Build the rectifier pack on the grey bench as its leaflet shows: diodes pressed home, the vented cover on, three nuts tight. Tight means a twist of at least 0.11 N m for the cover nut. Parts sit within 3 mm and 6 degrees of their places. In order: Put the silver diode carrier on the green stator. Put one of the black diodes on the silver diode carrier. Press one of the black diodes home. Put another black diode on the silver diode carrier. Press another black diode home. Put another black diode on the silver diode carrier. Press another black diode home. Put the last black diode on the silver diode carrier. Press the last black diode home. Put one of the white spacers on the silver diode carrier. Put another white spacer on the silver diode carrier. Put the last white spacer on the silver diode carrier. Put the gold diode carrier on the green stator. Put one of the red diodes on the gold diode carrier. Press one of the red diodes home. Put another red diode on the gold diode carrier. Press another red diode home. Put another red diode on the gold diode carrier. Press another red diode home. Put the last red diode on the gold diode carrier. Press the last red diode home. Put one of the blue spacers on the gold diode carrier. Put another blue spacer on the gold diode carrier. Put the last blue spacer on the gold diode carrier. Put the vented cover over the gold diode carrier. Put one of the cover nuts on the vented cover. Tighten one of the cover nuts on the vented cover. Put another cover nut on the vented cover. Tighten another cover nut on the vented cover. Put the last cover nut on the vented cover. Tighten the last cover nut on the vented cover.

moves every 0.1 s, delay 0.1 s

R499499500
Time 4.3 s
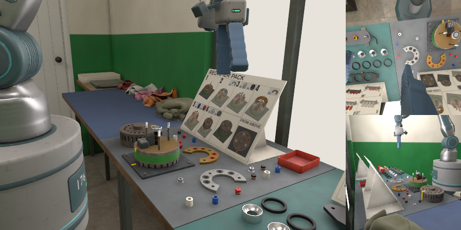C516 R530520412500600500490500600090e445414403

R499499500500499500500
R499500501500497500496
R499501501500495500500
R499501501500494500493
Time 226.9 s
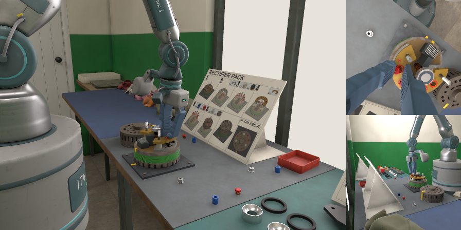C516 R495574453492599508431489572017e461426427

hold
hold
hold
hold
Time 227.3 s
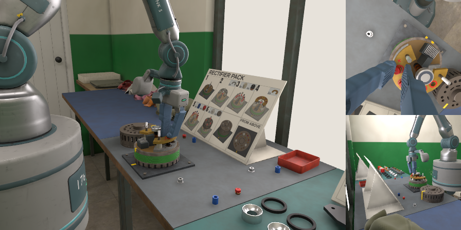C516 R495574453492599508431488572017e461426427

hold
R499499500
R499499500500500500495
hold
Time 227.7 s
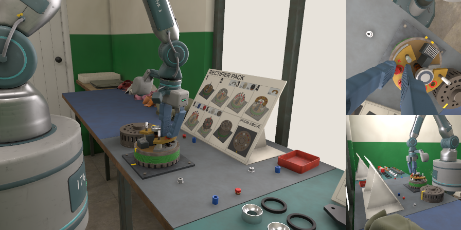C516 R495574453492599508432488572016e461426427

R499499500
hold
hold
hold
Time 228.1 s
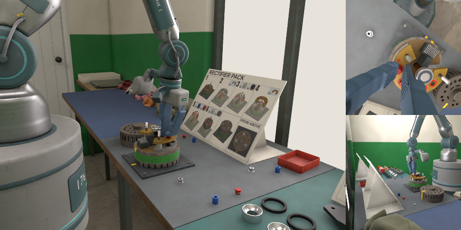C516 R495574453492599508432489572011e461426427

R499499499
hold
hold
hold
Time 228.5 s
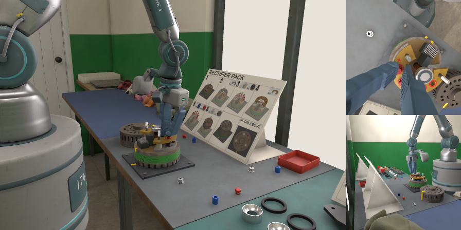C516 R495574453492599508431489572011e461426427

R499499500
hold
hold
hold
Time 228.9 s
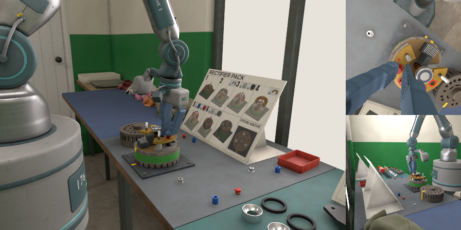C516 R495574453492599508431489572011e461426427

hold
R498500499500500500497
hold
R499499499
hold
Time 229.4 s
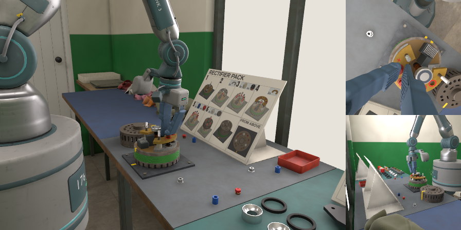C516 R495574453492599508431489572007e461426427

hold
hold
R499498499
hold
hold
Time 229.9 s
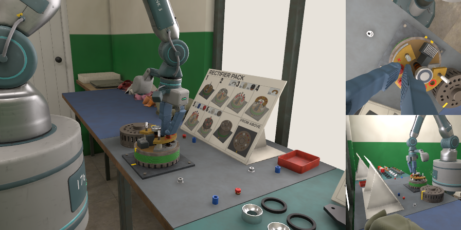C516 R495573453492599508432489572007e461426427

hold
R499498499
R499497499
R499496499
R499496499
R499496499
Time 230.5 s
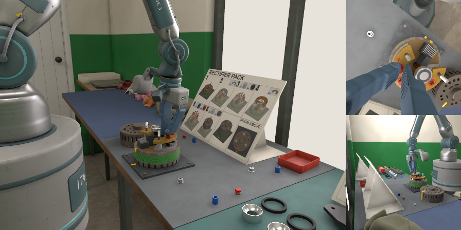C516 R495573453492599508431489572007e460425427

R499496499500500500512
R499495499
hold
R499496500
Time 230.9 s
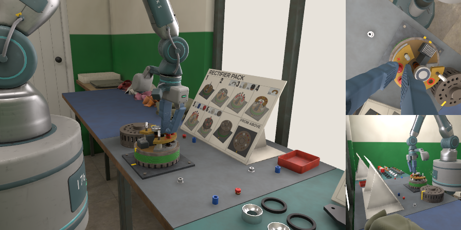C516 R495571453492599508432489572019e459424426

R500497499
R501498498499499498500
R501499497498497497500
R501499497497496497500
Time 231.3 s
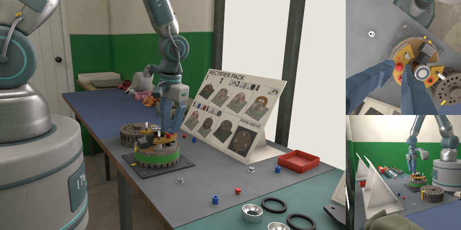C516 R496571453493599507431490572019e458424426

R501499497497497497500
R501499498498498498500
R500499498
hold
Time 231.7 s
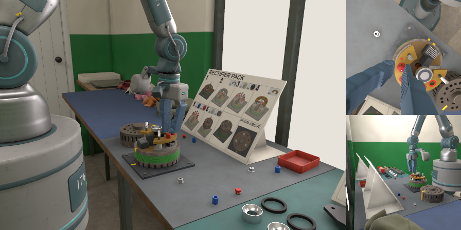C516 R496571452496600503428495569019e457424427

hold
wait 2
R499500499
hold
R499501499
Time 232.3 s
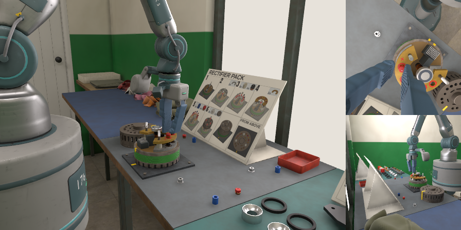C516 R496571452496600503427495569019e458424427

hold
R499501499
hold
R499501499
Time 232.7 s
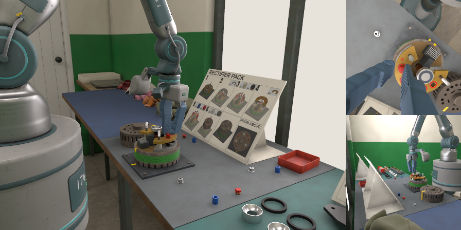C516 R496572452496600503427495569019e458424427

R499501499
R499501499
R499501499
R499502499
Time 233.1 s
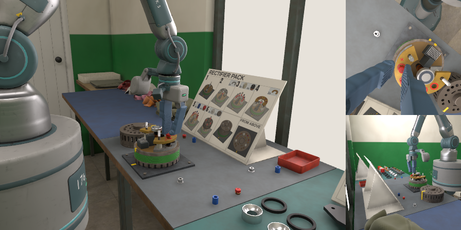C516 R496572452496600503427495569019e458424428

R499502499
R499502499
R499503498
R500504498
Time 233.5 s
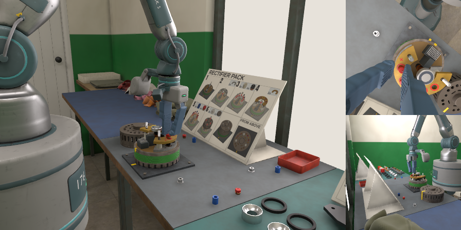C516 R496573453496600503427495569019e459425428

R500504498
R500504498
R500505498
hold
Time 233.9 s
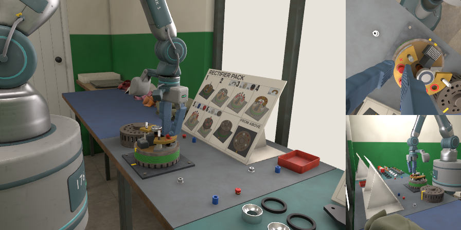C516 R496573453496600503427495568019e459425428

R500506497
hold
R500507497
R500508497
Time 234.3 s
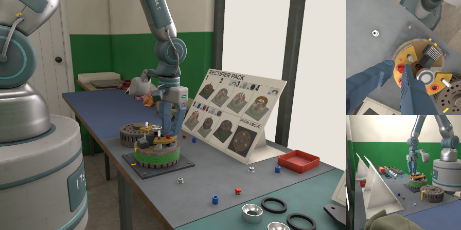C516 R496573453496600504427495568019e459425428

hold
R501509497
R501510497
R500499499500500500500
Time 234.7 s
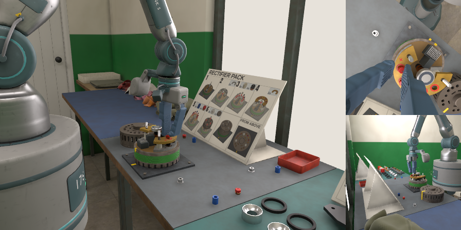C516 R496573453496600504427495569019e460425428

R500499498
hold
hold
hold
